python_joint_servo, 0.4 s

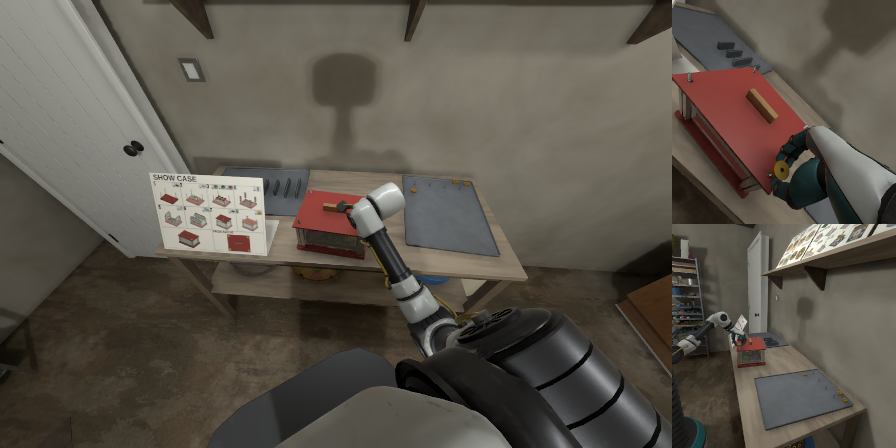R joints 10 20 114 5 -90 26, 466 -348 186, 0 0 -100, 93 -36 0, 22, tips 15 30 124, 24 67 126, 6 66 125, -10 43 57, -22 41 52. Torso joints 455. Base. Camera 62 -40 736, 60 -30 -74, -45 -89 0
arm.servo_j([0.180, 0.345, 1.990, 0.092, -1.565, 0.446])
arm.gripper.move(0.022)
arm.move_thumb(0.015, 0.030, 0.124)
arm.move_index(0.024, 0.067, 0.126)
arm.move_middle(0.006, 0.066, 0.125)
arm.move_ring(-0.010, 0.043, 0.057)
arm.move_little(-0.022, 0.041, 0.052)
torso.move(0.455)
base.move(0.000, 0.000, 0.000)

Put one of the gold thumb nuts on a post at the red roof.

arm.servo_j([0.165, 0.343, 1.977, 0.089, -1.539, 0.448])
arm.gripper.move(0.007)
arm.move_thumb(0.016, 0.036, 0.123)
arm.move_index(0.023, 0.063, 0.125)
arm.move_middle(0.006, 0.064, 0.124)
arm.move_little(-0.021, 0.041, 0.052)
